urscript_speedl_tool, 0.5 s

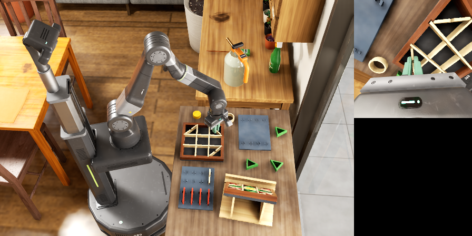R 102 1485 1052, -1 100 0, -76 0 -65, 5. Base. Camera 2343, -5 79 61, 100 6 0

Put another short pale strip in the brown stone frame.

speedl(in_tool([-0.001, 0.002, 0.013, 0.00, 0.00, 0.00]), a=5)
rq_move(215)
set_base([0.000, 0.000, 0.000])
